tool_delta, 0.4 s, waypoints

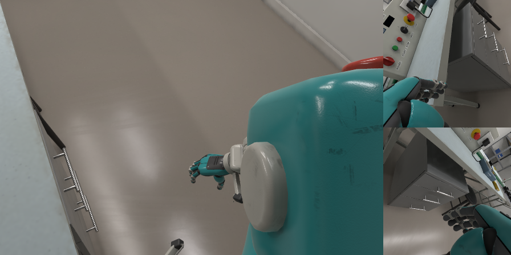R 84 608 315, 0 100 0, -96 0 29, 48, tips 10 2 82, 14 59 83, 3 61 83, -8 61 80, -19 62 71. L -61 616 121, 0 100 0, 95 0 -32, 63, tips 10 8 81, 14 -69 82, 3 -70 83, -8 -70 80, -19 -69 68. Camera 906, 7 79 61, 100 -8 0

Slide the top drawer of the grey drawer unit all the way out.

R498515500500500500473t500516499i500492500m500493500r500494500l500494502 L505495500500500523500
